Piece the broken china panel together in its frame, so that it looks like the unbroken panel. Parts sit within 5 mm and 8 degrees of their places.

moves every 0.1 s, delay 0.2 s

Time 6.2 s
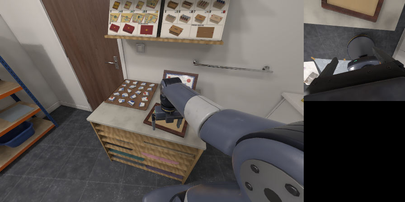C539 R519614335500600500600500510110e538530257

hold
B500502500
B501506499
R500500500 B503511497
B505516495
B507522494
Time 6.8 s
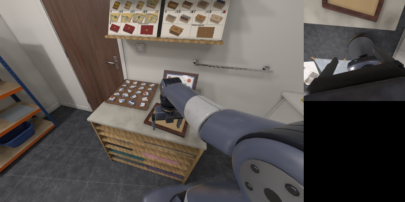C539 R519614335500600500600500510110e538530257

B508528492
B509533491
B510537490
B512542489
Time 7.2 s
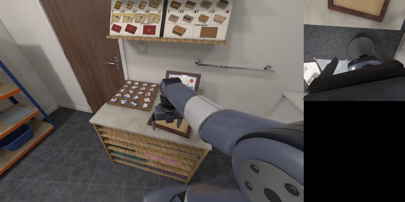C539 R519614335500600500600500510110e538530257

B513547487
B514551486
B515554486
B516557485
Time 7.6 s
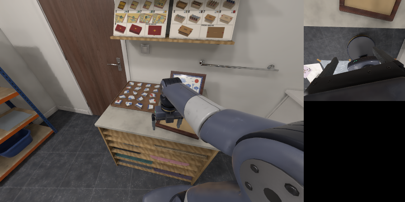C539 R519614335500600500600500510110e538530257

B517560483
B518564482
B519566482
B520567482
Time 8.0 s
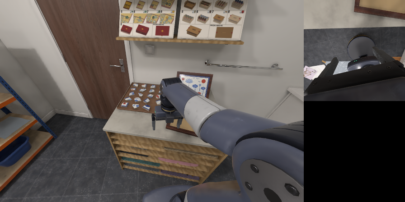C539 R519614335500600500600500510110e537530257

B520569482
B520570481
B520570481
B520571481
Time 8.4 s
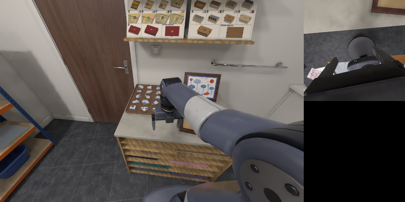C539 R519614335500600500600500510110e538530257

B520569481
B520569481
B519567482
B518565483
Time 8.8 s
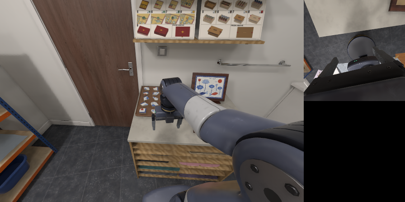C539 R519614335500600500600500510110e538530257

B518564483
B517559484
B517557484
B516554485
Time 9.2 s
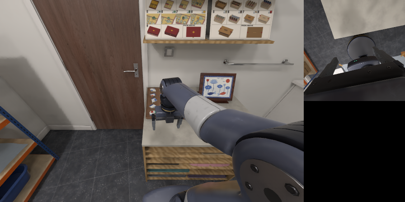C539 R519614335500600500600500510110e538530257

B514550486
B512546488
B511542489
B511537490
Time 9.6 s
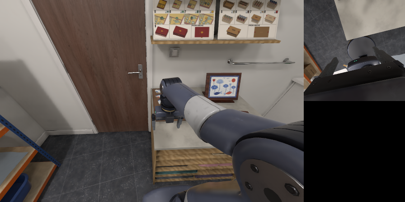C539 R519614335500600500600500510110e538530257

B510532491
B507526493
B505522494
B504516496
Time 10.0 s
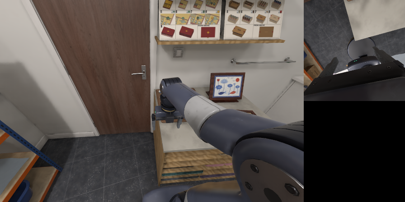C539 R519614335500600500600500510110e538530257

B503511497
hold
B501503497
B500505493
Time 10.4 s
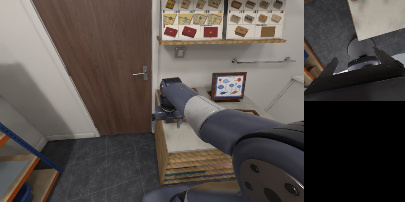C539 R519614335500600500600500510110e538530257

B500509486
B500513479
B500518472
B501523465
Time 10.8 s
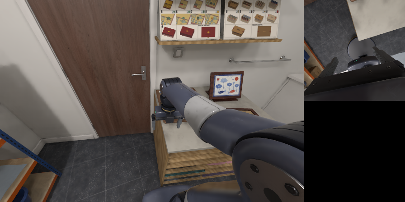C539 R519614335500600500600500510110e538530257

B501527459
B501530454
B501534448
B502538442
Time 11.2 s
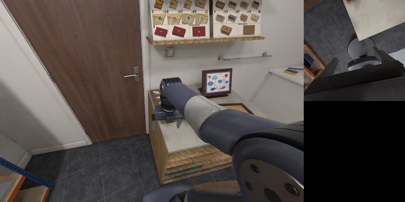C539 R519614335500600500600500510110e538530257

B502541437
B502543433
B503545430
B503548425
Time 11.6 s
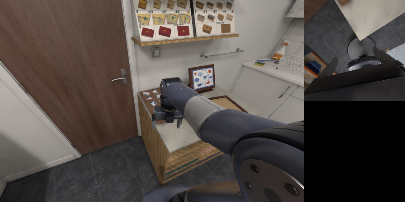C539 R519614335500600500600500510110e538530257

B503551422
B503551422
B504552420
B504553418
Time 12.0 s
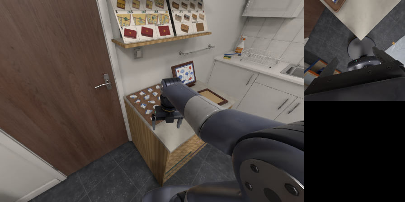C539 R519614335500600500600500510110e538530257

B504555416
B503555416
B504554417
B504553417
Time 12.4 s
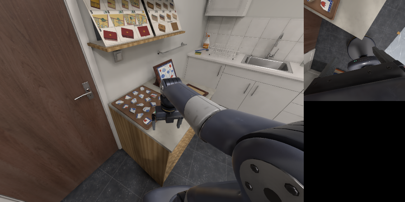C539 R519614335500600500600500510110e538530257

B504553419
B503550423
B503549424
B503547427
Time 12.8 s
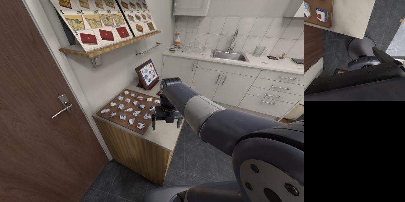C539 R519614335500600500600500510110e538530257

B502544433
B502542435
B502539440
B502535446
